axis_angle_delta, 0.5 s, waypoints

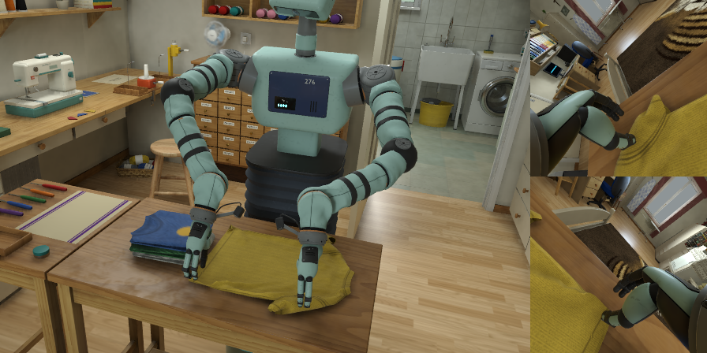R 618 -111 44, 0 0 -100, 100 -7 0, 36, tips 13 15 104, 18 64 105, 3 64 105. L 638 147 49, 0 0 -100, -98 -19 0, 35, tips 13 -16 105, 18 -64 106, 4 -63 106. Base. Camera 1459 247 689, -89 -22 -40, -26 96 5

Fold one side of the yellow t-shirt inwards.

right position: -0.3 -0.4 -2.9; gripper: 3.6; thumb: 0.0 0.0 0.0; index: 0.0 0.0 0.0
left position: 0.0 -0.6 -3.1; rotation: -0.61 -0.79 -0.10 0.7; gripper: 3.5; thumb: 0.0 0.0 0.0; index: 0.0 0.0 0.0
